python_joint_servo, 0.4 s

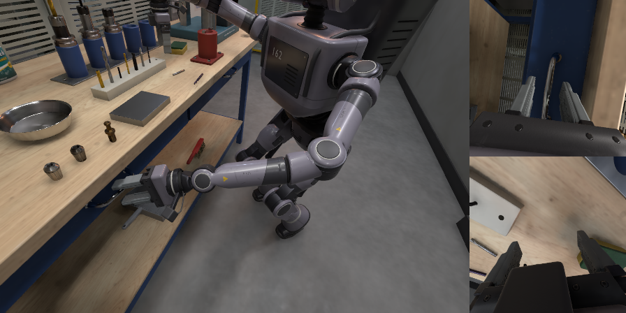R joints 118 52 -103 79 -75 102 -153, 486 -364 960, 0 0 -100, 0 -100 0, 94. L joints 66 34 -76 59 38 -4 -62, 741 226 800, 90 -36 -24, 18 -21 96, 42. Torso joints 230. Camera 676 666 1260, -36 -66 -66, -90 43 6
right.servo_j([2.068, 0.905, -1.802, 1.380, -1.303, 1.789, -2.671])
right.gripper.move(0.094)
left.servo_j([1.148, 0.586, -1.331, 1.025, 0.663, -0.075, -1.080])
left.gripper.move(0.042)
torso.move(0.230)

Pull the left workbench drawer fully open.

left.servo_j([1.220, 0.495, -1.457, 0.874, 0.721, -0.009, -1.049])
